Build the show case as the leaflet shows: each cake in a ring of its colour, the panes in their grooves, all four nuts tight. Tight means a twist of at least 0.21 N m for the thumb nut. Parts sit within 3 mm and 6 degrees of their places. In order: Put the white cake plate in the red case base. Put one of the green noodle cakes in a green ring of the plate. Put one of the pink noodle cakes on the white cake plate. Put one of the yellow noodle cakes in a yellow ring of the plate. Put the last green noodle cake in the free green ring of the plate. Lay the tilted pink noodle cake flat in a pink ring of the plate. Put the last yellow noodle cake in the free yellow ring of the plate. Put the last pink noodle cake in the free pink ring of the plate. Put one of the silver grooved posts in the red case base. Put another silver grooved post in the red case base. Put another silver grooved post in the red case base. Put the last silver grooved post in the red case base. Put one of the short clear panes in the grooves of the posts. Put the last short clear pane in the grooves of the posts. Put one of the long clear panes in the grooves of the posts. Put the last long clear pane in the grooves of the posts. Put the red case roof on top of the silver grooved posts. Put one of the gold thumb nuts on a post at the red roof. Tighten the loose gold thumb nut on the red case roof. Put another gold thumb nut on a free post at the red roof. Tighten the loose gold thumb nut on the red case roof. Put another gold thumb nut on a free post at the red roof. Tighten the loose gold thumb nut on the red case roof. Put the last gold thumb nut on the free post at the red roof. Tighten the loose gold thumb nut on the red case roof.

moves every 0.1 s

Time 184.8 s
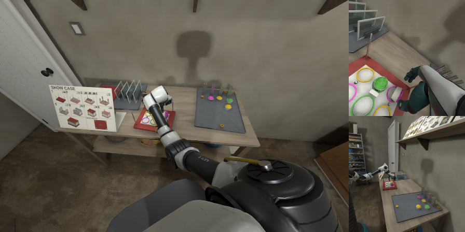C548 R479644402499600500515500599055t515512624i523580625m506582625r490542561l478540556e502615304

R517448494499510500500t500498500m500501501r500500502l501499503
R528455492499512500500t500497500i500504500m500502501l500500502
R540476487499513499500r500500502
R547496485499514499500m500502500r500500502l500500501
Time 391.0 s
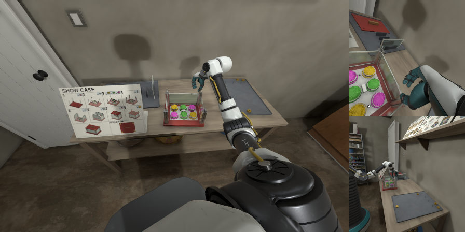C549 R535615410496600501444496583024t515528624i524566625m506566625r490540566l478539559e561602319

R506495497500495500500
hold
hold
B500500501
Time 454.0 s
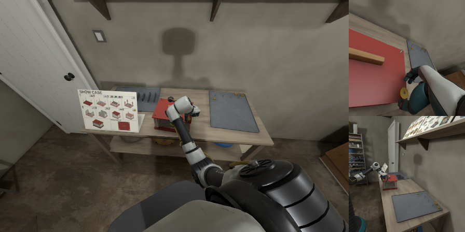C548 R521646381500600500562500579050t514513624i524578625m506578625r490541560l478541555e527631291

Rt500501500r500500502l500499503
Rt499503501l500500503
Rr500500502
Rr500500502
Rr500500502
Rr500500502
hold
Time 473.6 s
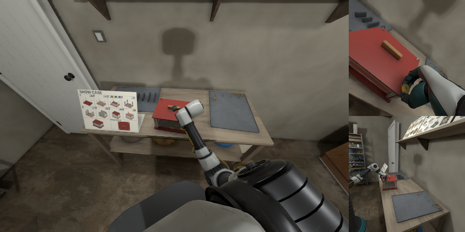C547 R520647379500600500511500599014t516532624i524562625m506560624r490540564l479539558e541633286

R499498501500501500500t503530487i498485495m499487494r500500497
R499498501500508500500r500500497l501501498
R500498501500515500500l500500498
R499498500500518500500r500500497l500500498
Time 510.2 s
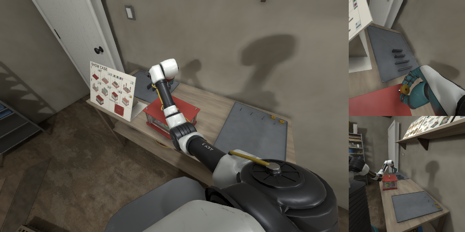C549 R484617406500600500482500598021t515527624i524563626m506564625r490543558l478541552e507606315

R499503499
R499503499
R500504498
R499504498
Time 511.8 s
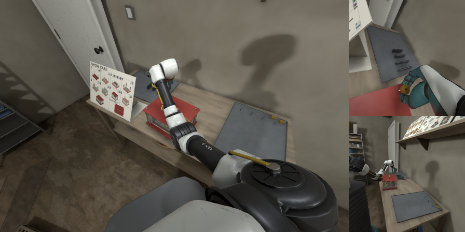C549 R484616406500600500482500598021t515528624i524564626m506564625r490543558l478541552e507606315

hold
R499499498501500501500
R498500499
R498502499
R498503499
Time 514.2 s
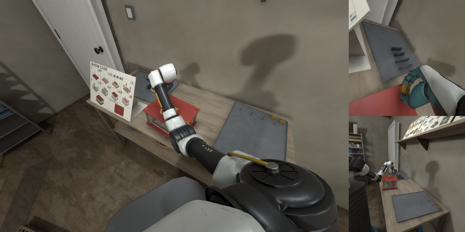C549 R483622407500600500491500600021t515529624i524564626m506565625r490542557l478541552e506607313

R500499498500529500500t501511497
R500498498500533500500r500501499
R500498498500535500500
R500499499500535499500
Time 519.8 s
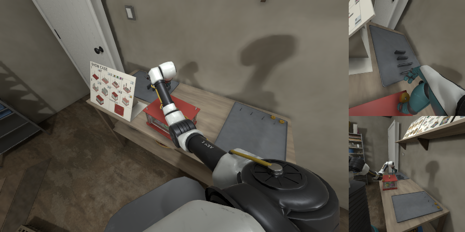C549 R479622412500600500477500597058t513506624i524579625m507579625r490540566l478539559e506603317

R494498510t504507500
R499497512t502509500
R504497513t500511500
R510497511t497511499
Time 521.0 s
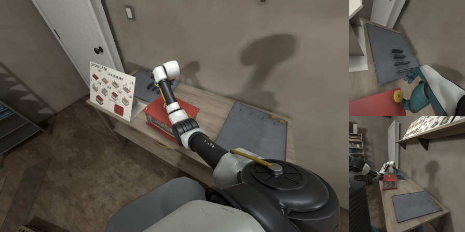C549 R484622414500600500477500597047t509517624i524579625m507579625r490540566l478539559e509603318

R487499493t504496500
R486499497t507499500
R487498502t508502500
R488498507t509505500
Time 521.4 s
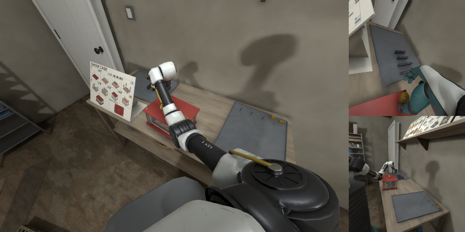C549 R480622412500600500477500597057t510507624i524579625m507579625r490540566l478539559e505603317

R492498511t507508500
R497497514t504510500
R504497513t500510500
R510497510t498508500
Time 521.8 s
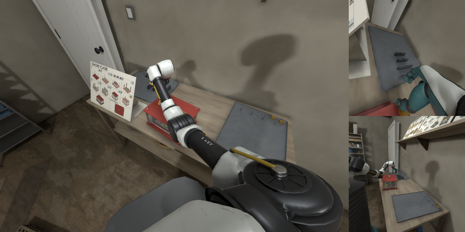C549 R478622417500600500477500597050t521514624i524579625m507579625r490540566l478539559e505598320

R513498505t495505500
R515498501t493502500
R515499496t492498500
R513499491t492494500
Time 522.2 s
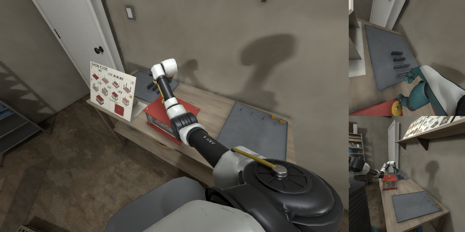C549 R483621418500600500478499597041t518524624i524579625m507579625r490540566l478539559e508598321

R508500486t493491501
R502501483t496489501
R496501484t499488501
R490499487t502491500
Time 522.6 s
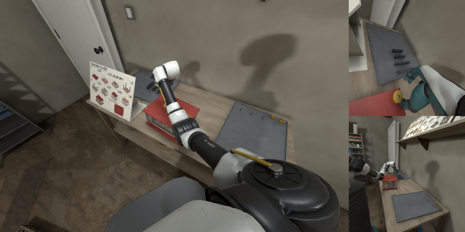C549 R484622413500600501477500597049t509515624i524579625m507579625r490540566l478539559e509603318

R486498492t504494500
R485499496t506497500
R486498501t506502501
R488498506t506505501
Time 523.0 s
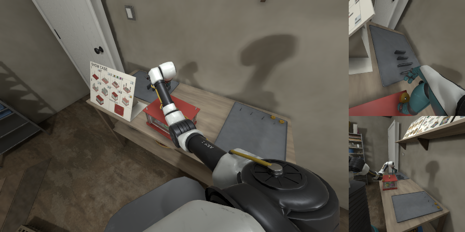C549 R480622412500600500477500597058t512506624i524579625m507579625r490540566l478539559e505603317

R493497510t504507501
R499497512t502509500
R502498510t500509500
R502498505t497509499
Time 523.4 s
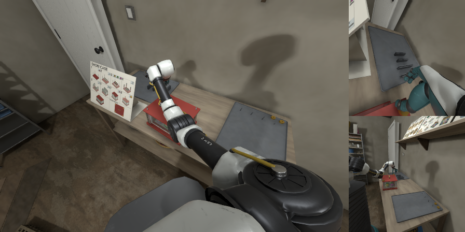C549 R478622417500600500477500597053t520511625i524579625m507579625r490540566l478539559e505598320

R502498501t495507499
Rt494505499
Rt493502500
Rt494500500
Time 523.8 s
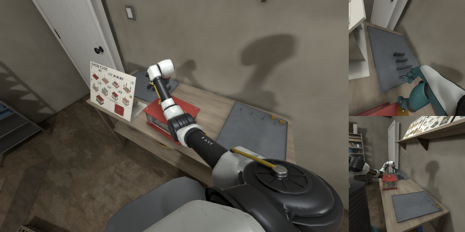C549 R478622417500600500478500597045t518519624i524579625m507579625r490540566l478539559e505597320

R503499499t494498500
R505499500t494496500
R507499501t494495500
R508499501t493494500
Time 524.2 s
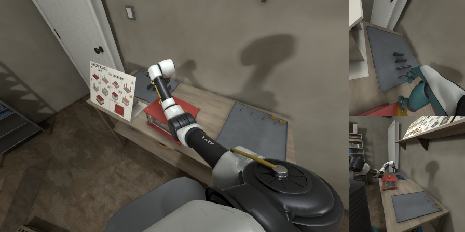C549 R479622418500600500478500597044t517520624i524579625m507579625r490540566l478539559e506597321

R509499500t493492500
R509499498t492491500
R508500496t493490500
R507501495t495488500
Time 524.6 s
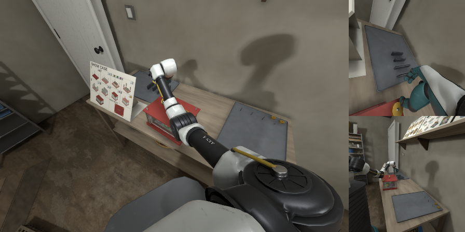C549 R481621419500600501478499597043t513521624i524579625m507579625r490540566l478539559e507598321

R506501495t497487500
R505501494t500486500
R504500492500499500500t502488501
R503500492t504490501
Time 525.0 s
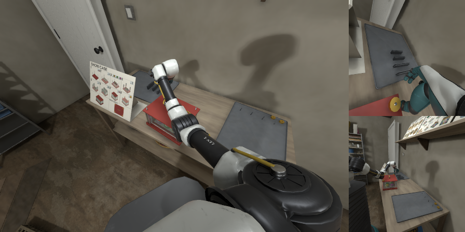C549 R484622417500600501477499597053t508512624i524579625m507579625r490540566l478539559e508600320

R502499492t506494501
R501499493t506498500
R500499493t507501500
R499499493t506503500
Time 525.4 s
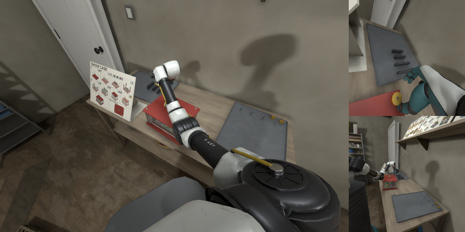C549 R485622415500600501477499597058t513506624i524579625m507579625r490540566l478539559e509602319

R498498493t505505500
R497498493t505505500
R496498493t505506500
R494498494
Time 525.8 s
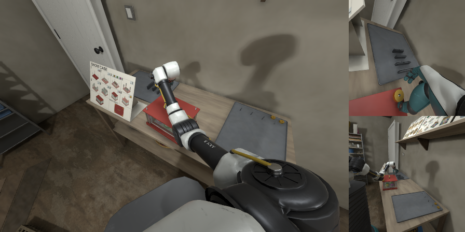C549 R484622413500600501477499597054t514510624i524579625m507579625r490540566l478539559e509604318

R493498495t505506501
R493498495
R492498497t506507500
R492498499t506508500
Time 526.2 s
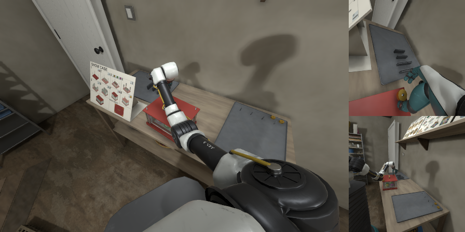C549 R482622412500600500477500597054t514510625i524579625m507579625r490540566l478539559e507604317

R492498500t506509500
R492498500t504510500
R493498502t502511499
R495498503t499506499
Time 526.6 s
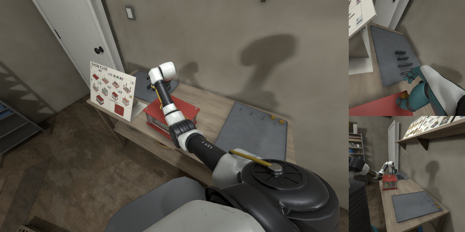C549 R479622412500600500477500597048t520516625i524579625m507579625r490540566l479539559e506603317

R497498503t497503499
R497498503t496499500
R497498504t495499500
R499498504t494499500
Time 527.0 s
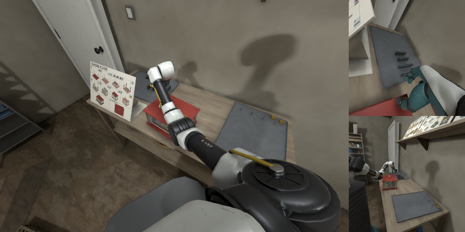C549 R478622414500600500477500597049t519516624i524579625m507579625r490540566l479539559e505601318

R501498505
R502498505t494501500
R503498506
R504498506t492505499
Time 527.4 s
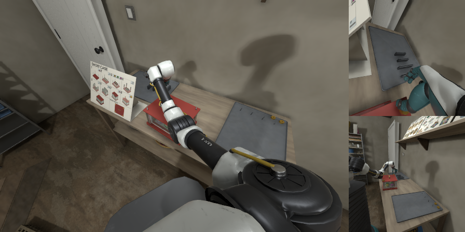C549 R478622416500600500477500597054t519511625i524579625m507579625r490540566l479539559e505599320

R506498506
R500498499500500500500t489507499
Rt488508499
Rt487507499
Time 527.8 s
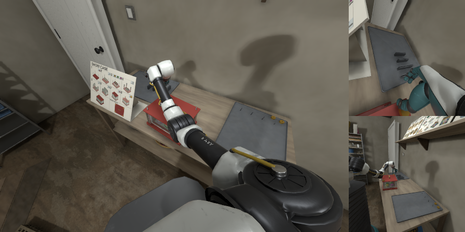C549 R477622416499600500478500598051t517513624i524579625m507579625r490540566l479539559e505598320

hold
hold
Rt489505498
hold
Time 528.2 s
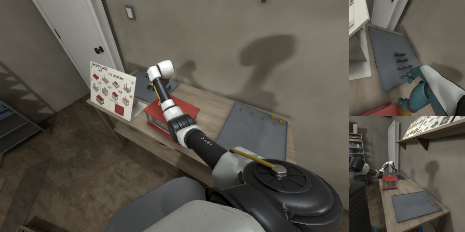C549 R477622416499600500478500598049t517516624i524579625m507579625r490540566l479539559e505598320

Rt489504498
Rt489502499
R503494500t489501499
R502490499t489502499i500499500m500499500
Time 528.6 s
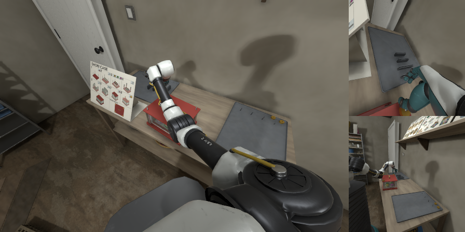C549 R477622416499600500478500598046t515518624i524579625m507579625r490540566l479539559e505598320

R505486495501498498500t489501499
R509485489t494501500i500495500m500495500
R514486484500498499500t500503500i499496500m500496500r500501500
R514493480t507512498i499492499m500493498r500501498l501501498
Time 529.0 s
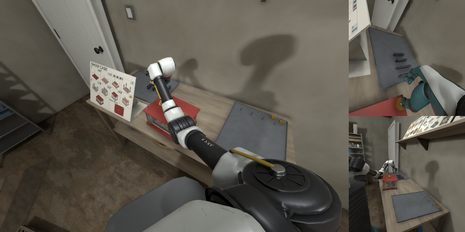C549 R479618414500600501477499597040t508521623i524576626m507576625r490540566l479539559e506601318

R512496481500498499500t507520496i499490498m499490497r500500497
R509497484t503495501i500499500m500499500r500500501l500500501
R505498490i501503501
Rt500486503
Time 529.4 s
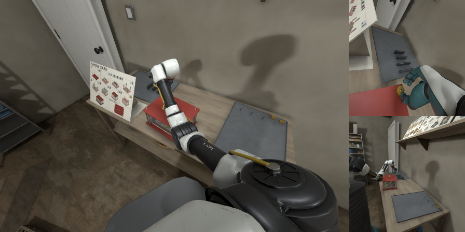C549 R484617407501600501475499597025t515530623i523570625m506570624r490540565l479539558e508606316

hold
hold
R498503498499500501500t500501500
R496508497t500502500i500499500
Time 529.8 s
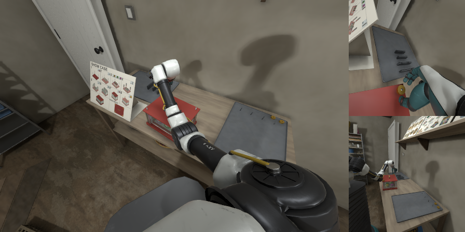C549 R484618407500600500475500597037t515521624i524573626m506573625r490540566l479539560e508606316

R497511497499500501500i500498500m500499500
R498509498
R499505499i500499500
hold
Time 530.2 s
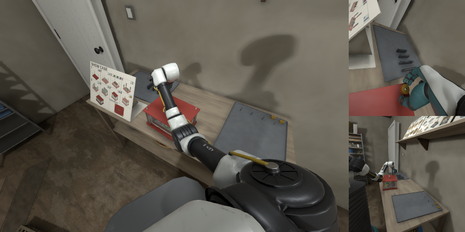C549 R483622407500600499475501597034t515522624i524571626m506572625r490540566l479539560e509607315

hold
Rt500505500i500494500m500496501
R500499498
Rt500505500i500494500m500495500
Rt500505500i500494500m500494500
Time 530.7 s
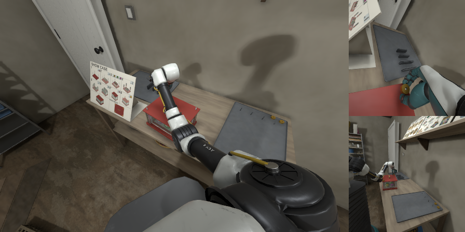C549 R483622407500600499474501597025t515527624i524566626m506568626r490540566l479539560e509608314

Rt500504500i500499500m500494500
Rt500501499i499498499m500499499
Rt501513496i498492497m500494497r500500498l500500499
Rt502523492i498487496m499490495r500500497l501500497
R500498498500501500500t502523492i498486496m499489495
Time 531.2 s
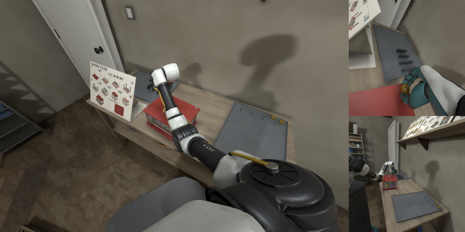C549 R483622407500600499474501597020t515529624i524564625m506565625r490540565l479539559e509608314

R499497498501508500500r500500497l501501497
R499497499501515500500m500489496r500500497l501501497
R499497499500518500500t504525491i498486495m500488495
R500497498500519500500t504522492i498488496m500489496r500500497l500500498
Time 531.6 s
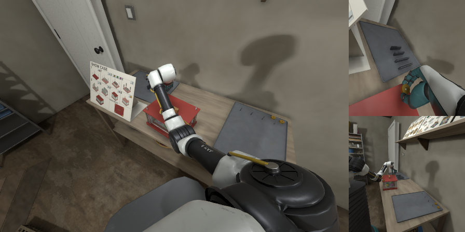C549 R483622407499600499495500600019t514530624i524563625m506565625r490540561l479540555e506607313

R500497498500519500500t505525491i498486496m499488495l500500498
R500497498500519499500t505528489i497485495m499486494r500500497l500500498
R500498498500519499500t505531487i497483494m499484493l500501498
R500498499500519500500r500501498
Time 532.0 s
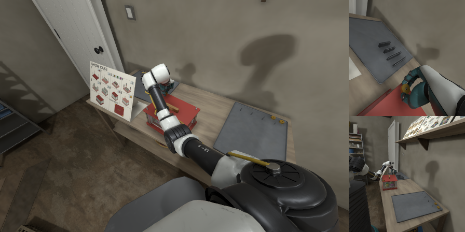C549 R483622406499600500522500598019t514531624i525563626m506565625r491540558l479540552e502606312

R500498499500519500500t506531487l500501499
R500498498500519500500r499501499l500501499
R500497498500519499500
R500498498500518499500
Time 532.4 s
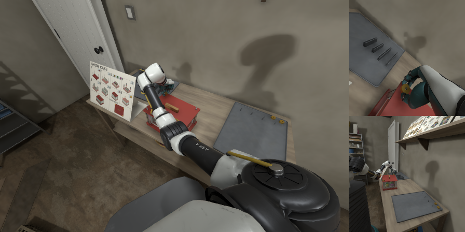C549 R483622407500600500547500588019t514530624i525563625m506565625r490541557l478541551e498602313

R500497498500512500500r500502499
hold
hold
R501498498500508499500
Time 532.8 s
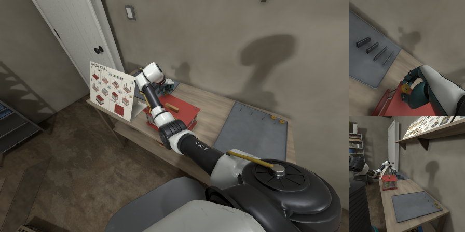C549 R483622406499600500554500584019t514530624i525563625m506565625r490543556l478542551e497600314

R501498498500515499500
R501498498500519499500t508531486i496483493
R501498498500520499500
R501498498500520500500
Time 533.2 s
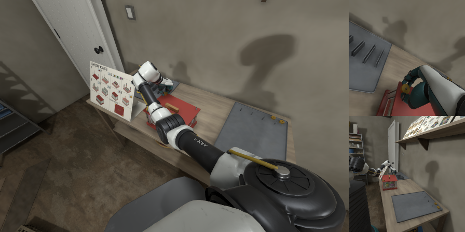C549 R483622407500600500572499569019t514530624i525563625m506565625r490543556l478542551e494594316

R501498498500518500500
R501498498500511500500
R501498498499505500500
hold
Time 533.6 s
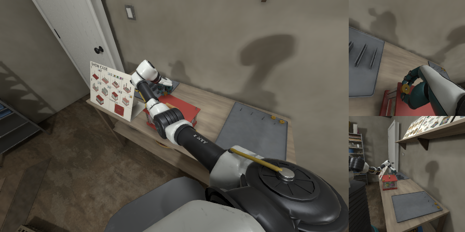C549 R483622407500600500583500556019t514530624i525563625m506565625r490543556l478542551e493589318

hold
R500498498500500500500
hold
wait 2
R501497497500499500500t504526490i497486495m500487494
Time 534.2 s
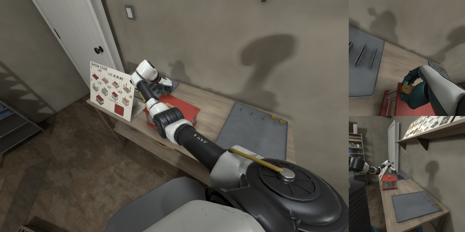C549 R483622407500600500583500556018t517531624i525562625m506565625r490543556l478542551e493588319

R502497496500495500500t501511497i498494498m500494498
R501497496500483500500t499499500i500501500m500501500
R501498497500470500500t499497500i500503500m500503500
R501498497500463500500t498496500i500504500m500505500
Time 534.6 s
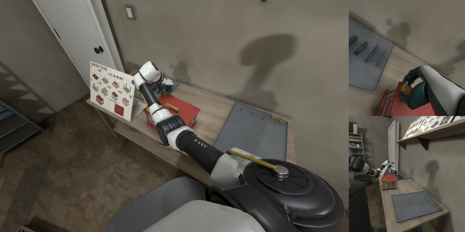C549 R483622406500600500563500578024t518528624i525566625m506567625r490543556l478542551e495596316

R500498498500461500500t497489500i500511500m500512500r500499502l500498502
R499498499500462500500i499511500m500508500r500498506l500498505
R499499499500462500500t498497500i499504500m500501500r500499504l501498505
R499499499501462500500i499498500r500499503l500500502
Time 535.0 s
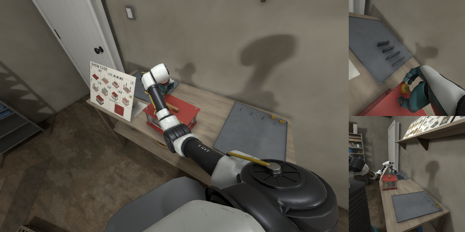C549 R483622407500600500514500599040t515520624i524575625m506574625r490541561l479539556e501605313

R500498499501464500500r500498503l500500502
R500497498500477500500r500498504l500500502
R500497498500491501500i500499500
Rr500500502l501500502
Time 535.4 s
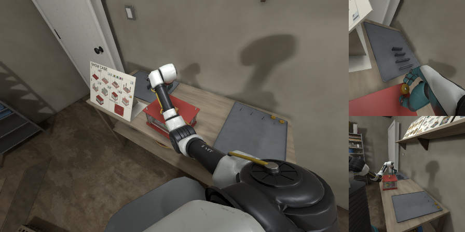C549 R483622406500600500486500599035t515522624i524572625m506572625r490539565l478539558e506608313

Rr500501501
R499498499500500500500r500501501l500500502
Rl500500501
hold
R500499499
hold
R499500499t500504500i500495500m500495500
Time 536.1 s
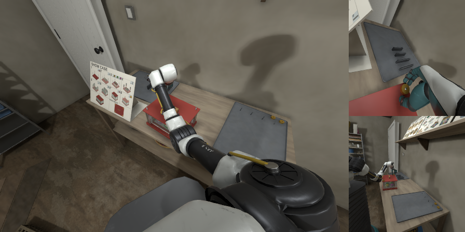C549 R483622407500600500486500599035t515522624i524572625m506572625r490540566l479539559e507608313

hold
Ri500495500m500495500
Rt500503500i500495500m500495500
Rt500503500i500495500m500495500
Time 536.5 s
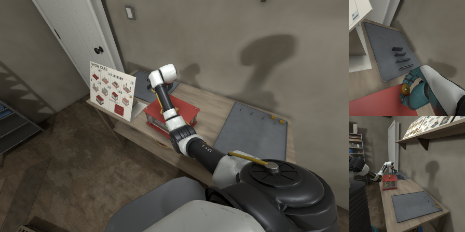C549 R483622407500600500486500599026t515526624i524566625m506566625r490540566l478539559e507608313

Rt500503500i500495500m500495500
Rt500504500i500501500m500501500
Rt500499500i500499500m500499500
Rt501512497i499493498m500493497r500500499l500500499
Rt502524492i498485496m500486495r500500497l500500497
